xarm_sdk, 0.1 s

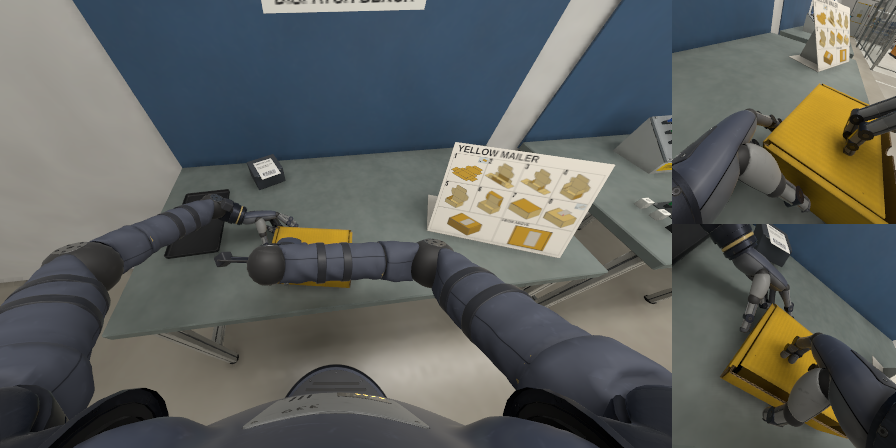R 419 128 91, -2 0 -100, 100 -7 -2, 74, tips 15 2 124, 24 92 125, 6 91 124, -10 41 64, -22 41 57. L 536 171 51, -52 -53 -67, -72 70 0, 96, tips 15 12 123, 24 -106 124, 7 -106 125, -10 -41 66, -21 -39 59. Base. Head 0 52. Camera 125 0 647, 62 0 -78, 0 -100 0
right.set_servo_cartesian([419.1, 128.2, 91.2, -178.7, 0.0, 85.8])
right.set_gripper_position(654)
right.move_thumb(15.0, 2.5, 124.3)
right.move_index(23.8, 91.6, 125.1)
right.move_middle(6.4, 91.0, 124.5)
right.move_ring(-10.3, 41.3, 63.7)
right.move_little(-21.7, 40.9, 57.2)
left.set_servo_cartesian([536.2, 171.4, 50.7, 180.0, -48.2, -134.3])
left.set_gripper_position(850)
left.move_thumb(15.2, 11.8, 123.1)
left.move_index(24.0, -105.6, 124.3)
left.move_middle(6.8, -106.1, 125.3)
left.move_ring(-9.7, -40.6, 66.5)
left.move_little(-21.3, -38.9, 59.5)
base.move(0.0, 0.0, 0.0)
head.move(-0.1, 51.5)

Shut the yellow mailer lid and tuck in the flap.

right.set_servo_cartesian([420.7, 127.7, 86.5, -176.9, -0.4, 85.9])
right.set_gripper_position(688)
right.move_thumb(15.1, 2.1, 124.2)
right.move_index(23.7, 92.2, 125.1)
right.move_middle(6.5, 96.9, 125.0)
right.move_ring(-10.3, 41.2, 65.4)
right.move_little(-21.6, 40.0, 58.0)
left.set_servo_cartesian([537.0, 171.6, 50.4, 180.0, -48.3, -134.3])
left.move_thumb(15.6, 12.3, 123.4)
left.move_index(24.0, -107.0, 124.0)
left.move_middle(6.8, -106.3, 125.3)
left.move_little(-20.7, -39.1, 58.9)
base.move(0.1, 0.0, 0.0)
